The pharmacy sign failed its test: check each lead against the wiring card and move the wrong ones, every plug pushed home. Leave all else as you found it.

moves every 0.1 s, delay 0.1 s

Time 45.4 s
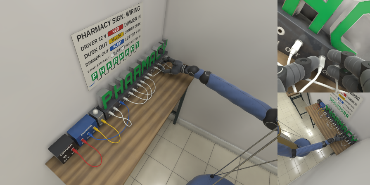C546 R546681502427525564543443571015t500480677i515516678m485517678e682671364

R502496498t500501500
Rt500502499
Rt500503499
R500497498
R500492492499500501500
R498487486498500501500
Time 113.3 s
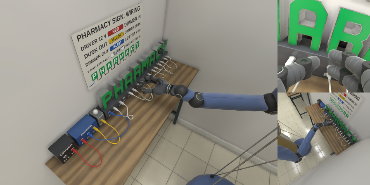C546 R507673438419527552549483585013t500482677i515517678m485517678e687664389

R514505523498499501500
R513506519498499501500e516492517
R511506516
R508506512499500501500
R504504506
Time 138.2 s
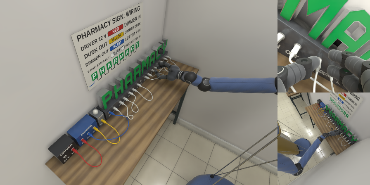C546 R534678479427525564543443570013t500482677i515517678m485517678e706651410

R496501502
R496501501
R496501501
R497502501
R497503501
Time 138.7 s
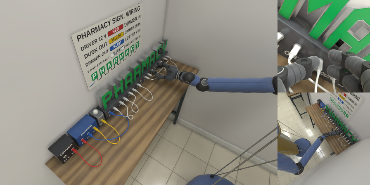C546 R532680481427525564543443570013t500482677i515517678m485517678e704652410

R497504501
R497503501
R497503501
R497503501
R497503501
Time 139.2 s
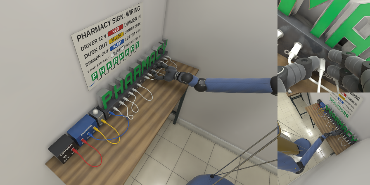C546 R530683482427525564543443570013t500482677i515517678m485517678e702653410

R497503501
R497503500
hold
Rt500499500
Ri500499500
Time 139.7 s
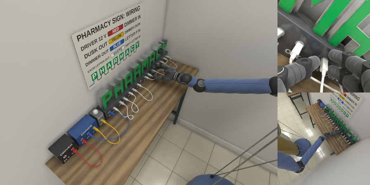C546 R529684483427524564543443570013t500482677i515518678m485517678e700653410

hold
Rt500502500i500497500m500498500
R500500501t500505500i500495500m500496500
hold
R500500501t500505500i500495500m500495500
Rt500502500i500501500m500499500
Rt500508496i500494498m500493497
Rt500519490i500486494m500484493
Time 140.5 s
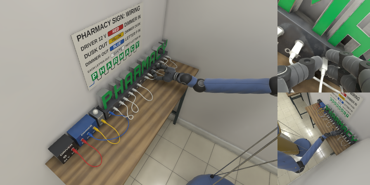C546 R529684483427525564543443570005t500487677i515513678m485514679e701653410

Rt500528484i500479490m500477489
Rt500522489i500486494m500480492
Rt500515493i500496499m500484494
Rt500516492i500497499m500483493
Rt500519490i500494497m500480491
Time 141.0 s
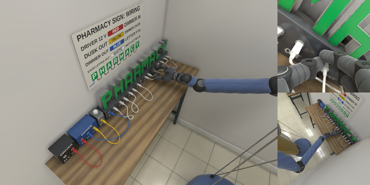C546 R529684483427525564543443570000t500491675i515502674m485515678e700653410

Rt500522489i500492496m500478491
Rt500524487i500490495m500476489
hold
R501498500i500490495
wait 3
R502498500
R503498499
R505498497
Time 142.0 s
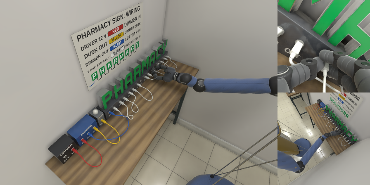C546 R529684483427525564543443571000t500491675i515501673m485515678e701653410

R506498496
R507498495
R508499495
R509499495
R508498494500500500500
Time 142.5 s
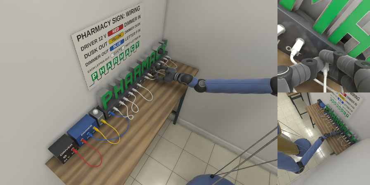C546 R532685482427525564543443570000t500492675i515501673m485515679e703653409

R505498495i500491495m500476489
R503499496t500517491i500495498m500480492
R502499497t500512494i500499500m500484494
R501499497t500509496i500501501m500487495
hold
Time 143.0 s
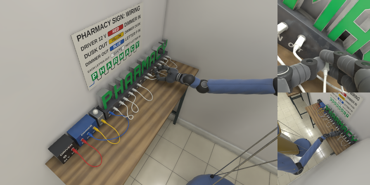C546 R533685481427525564543443571000t500491675i515503674m485516679e705652409

Rt500510496m500486495
hold
hold
R501493498499500501500e502496505
R501488497498500502500
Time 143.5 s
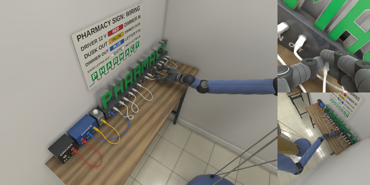C546 R533684480427525564543444571000t500491675i515503675m485516679e705652409

R500485496498500502500
R499485494497500502500
R498485492496500503500
R496486488496499503500
R492489484496499503500
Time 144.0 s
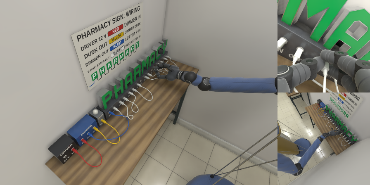C546 R532677477426526562545451575000t500491675i515503675m485516679e707652409

R490492483496500504500
R489495482496500504500e493505494
R490496482496500504500
R489497481495500504500
R488499481495499504500
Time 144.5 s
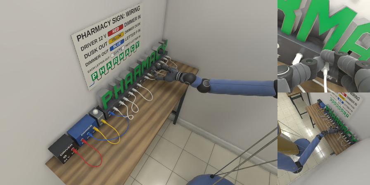C546 R527675467424526560548461578000t500491675i515503675m485516679e703655404

R487499481495499503500
R487499481495500503500
R487500479495500504500e491507491
R488502479495499504500
R489502481496499504500
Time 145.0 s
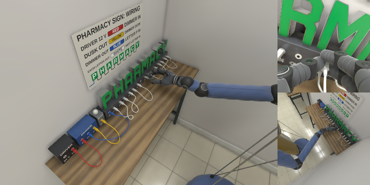C546 R519676457422526556550472582000t500491675i515503675m485516679e698659398

R489503482496500504500
R489506484496500503500
R489508487496500503500
R491510492496500503500
R493511495496499503500
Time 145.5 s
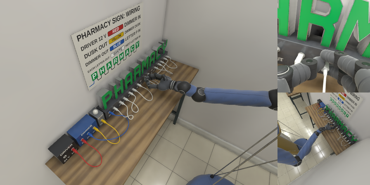C546 R513680450420525554551482584000t500491675i515503675m485516679e693663391

R495511498497499502500e497499502
R497510500498500501500
R499505500499500501500
hold
hold
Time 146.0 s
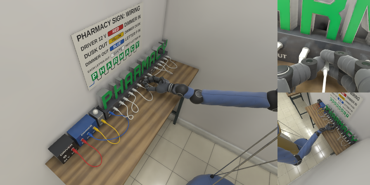C546 R512685450419525553551487585000t500491675i515503675m485516679e692663391

hold
R500498499
R498497500
R495496500
R495497500
R496497499
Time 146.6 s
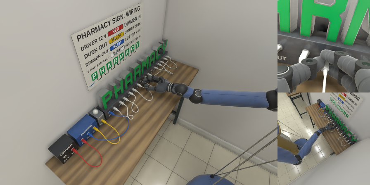C546 R510684450419525553551487585000t500491675i515503675m485516679e690663391

R497498500
R497498500
R497498501t500512494i500498499m500484494
R496498502t500515493i500495498m500482493
R496499502t500517491i500493497m500480492
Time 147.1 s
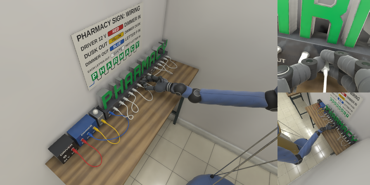C546 R509684451419525553551487585000t500492675i515503675m485516679e689663391

R496499503t500519490i500491496m500478491
R495499504t500522488i500490495m500476489
R494498504t500524487i500488494m500473488
R494498504t500523487
Ri500489494
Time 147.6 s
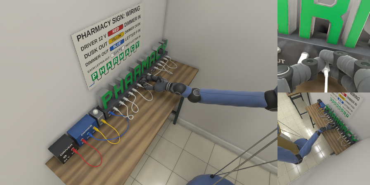C546 R508684451419526553551487585000t500493674i515501674m485516679e688663391

Rm500474489
hold
R494498504
hold
R493498505
hold
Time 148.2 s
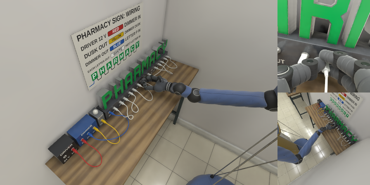C546 R508684451419526553551487585000t500493674i515501674m485516679e688663391

R492498505
hold
hold
hold
hold
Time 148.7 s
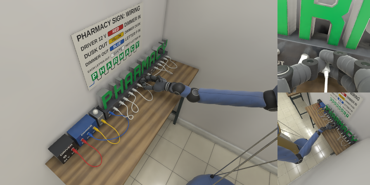C546 R507684452419526553551487585000t500493674i515501674m485515679e687663392

R499498502t500516492i500492496m500482493
R502498500t500505498i500498499m500494498
R502498499t500499500i500501500m500501500e503499504
R502498499t500498500i500502500m500502500
R505496498t500497499i500503500m500503499
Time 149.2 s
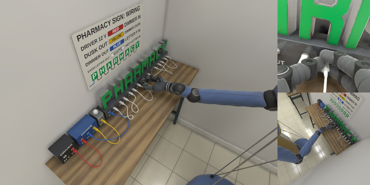C546 R508684452419525553551487585000t500490675i515502674m485517679e688663392

R507493495t500497499i500504500m500503499
R508490493m500503499
R507488493i500504501m500502500
R505492496t500497501i500506502m500499500
Rt500496502i500508503m500497500
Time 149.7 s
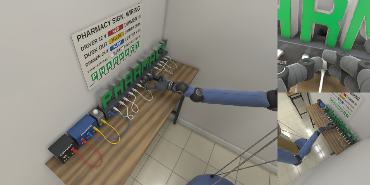C546 R511680450419525553551487585004t500487674i515508675m485520678e691663391

Rt500495502i500508503
hold
Ri500504501
R500498498t500499501e498503490
Rt500499501e495508476
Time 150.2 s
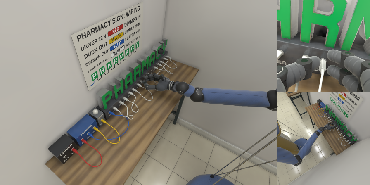C546 R511680450419525553551487585012t500482676i515516678m485517678e691664390

Re494510470
Re493510469
Re492509469
Re490508469
Re489507470
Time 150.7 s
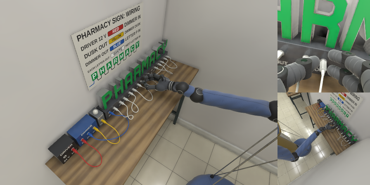C546 R511680450419525553551486585013t500482677i515517678m485517678e687669372

Re488506469
R500498499e487505469
Re487504473
hold
hold
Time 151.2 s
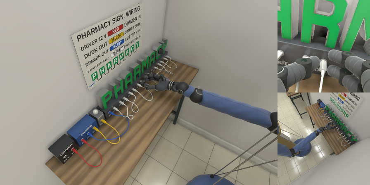C546 R511680450419525553551487585013t500482677i515517678m485517678e682671358

hold
hold
hold
R505493502501500499500
R510487506502500499500
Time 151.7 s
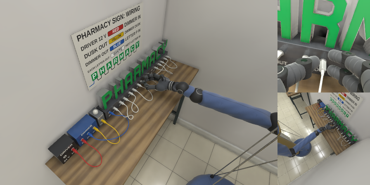C546 R512679450419526553551486585013t500482677i515517678m485517678e682671359

R514486512502500499500
R516489516502500498500
R516491519503501498500
R517491521504501498500
R519493523504500497500
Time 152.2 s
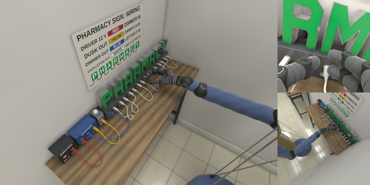C546 R520674460420525555551480583013t500482677i515517678m485517678e688670365

R521494524503500497500
R521495526503501498500
R519496526504501498500
R520497528504500497500e516493523
R522498529504500497500
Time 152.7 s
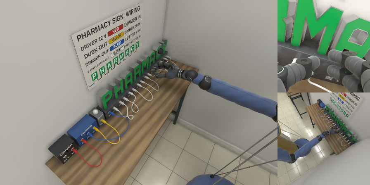C546 R531672475422526557550472582013t500482677i515517678m485517678e696667374

R524498531504501497500
R524497532504501497500
R523498531504500497500e517489523
R522499531504500497500
R521500530504501497500
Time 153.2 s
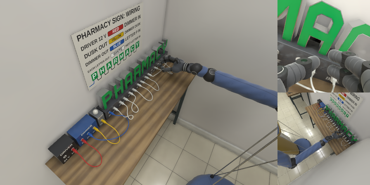C546 R544672493424526559549463579013t500482677i515517678m485517678e705662386

R521501529504501497500
R519501528504500497500e512490519
R518502528504500497500
R517501526504501497500
R516503522503501497500
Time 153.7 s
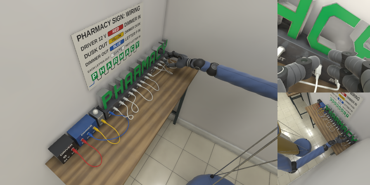C546 R554674510426526562548455575013t500482677i515517678m485517678e710657394

R514503520503500498500
R512504518503500498500e505494513
R509505516502501498500
R508505514502501499500
R505502507
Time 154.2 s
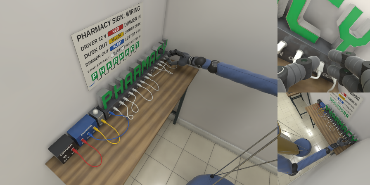C546 R560677520427525564546450573013t500482677i515517678m485517678e712655399

hold
hold
hold
hold
R499500499
R498502500
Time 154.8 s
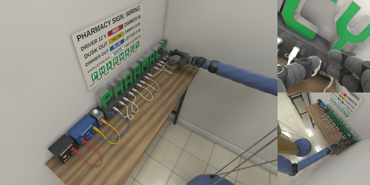C546 R561677521427525564547449573013t500482677i515517678m485517678e712655399

R498503500
R498503500
R498503500
R497502500
R497502501
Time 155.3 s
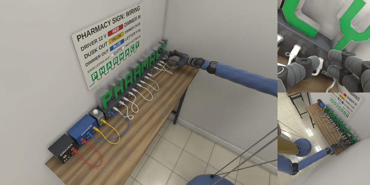C546 R560680521427525564547450573013t500482677i515517678m485517678e710656399

R497503501
R497503500
R497502500
R498502501
R498502501
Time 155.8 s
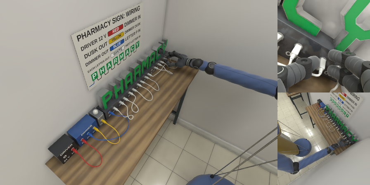C546 R558682522427525564547450573013t500482677i515517678m485517678e708656400

R498502501
R497502501
R497502500
hold
Rt500499500
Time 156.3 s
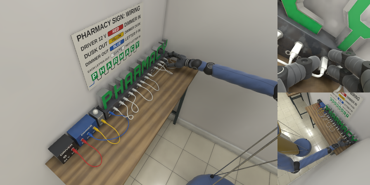C546 R556684523427525564546450573012t500482677i515517678m485517678e706656400

hold
hold
R499498501t500504500i500496500m500494500
R498497502
R499497502t500505500i500496500
Rt500501500i500496501
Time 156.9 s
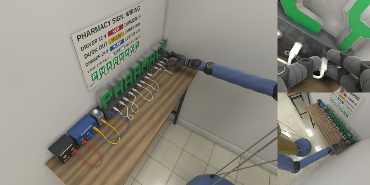C546 R556684524427525564546450573006t500485677i515513677m485513679e706656400

R499498500i500496501m500499500
Rt500500499m500499499
Ri500495500
Rt500506498i500497499m500494498
Rt500517493i500489495m500487495
Rt500526487i500482491m500479491
